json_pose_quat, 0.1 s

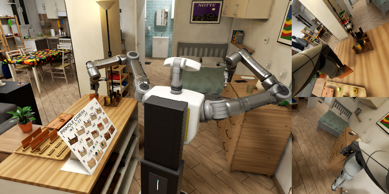R 546 -237 327, 0 0 -100, 100 0 0, 104, tips 9 -10 133, 25 112 135, 7 113 135, -11 113 131. L 158 698 205, -4 9 -100, -71 -70 -3, 0, tips 17 -42 133, 18 -58 135, 7 -48 68, -11 -46 60. Base. Camera -877 -262 808, 81 40 -42, 44 -90 0
{"right": {"position": [0.546, -0.237, 0.327], "rotation": [0.000, 0.707, 0.707, -0.001], "gripper": 0.104, "thumb": [0.009, -0.010, 0.133], "index": [0.025, 0.112, 0.135], "middle": [0.007, 0.113, 0.135], "ring": [-0.011, 0.113, 0.131]}, "left": {"position": [0.158, 0.698, 0.205], "rotation": [0.031, -0.922, 0.383, 0.037], "gripper": 0.000, "thumb": [0.017, -0.042, 0.133], "index": [0.018, -0.058, 0.135], "middle": [0.007, -0.048, 0.068], "ring": [-0.011, -0.046, 0.060]}, "base": [0.000, 0.000, 0.000]}

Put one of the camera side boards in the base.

{"right": {"position": [0.546, -0.238, 0.327], "rotation": [0.000, 0.707, 0.707, 0.000]}, "left": {"position": [0.217, 0.696, 0.206], "rotation": [0.033, -0.895, 0.443, 0.035], "thumb": [0.022, -0.073, 0.118], "index": [0.024, -0.028, 0.118], "ring": [-0.011, -0.046, 0.061]}}
